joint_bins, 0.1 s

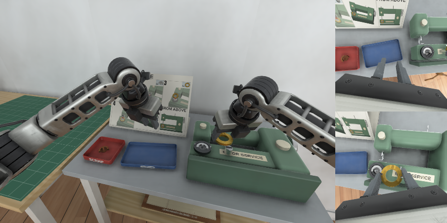R joints 70 26 -60 92 -125 90 37, 559 -90 173, 41 13 -90, 30 -95 0, 56. L joints 67 34 -51 99 -121 96 32, 541 152 204, 40 -13 -91, -31 -95 0, 30. Torso joints 379. Camera 129 17 497, 85 16 -50, 18 -98 0

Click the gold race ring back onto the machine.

128 120 125 122 124 126 131 107 128 129 128 129 129 128 128 69 128
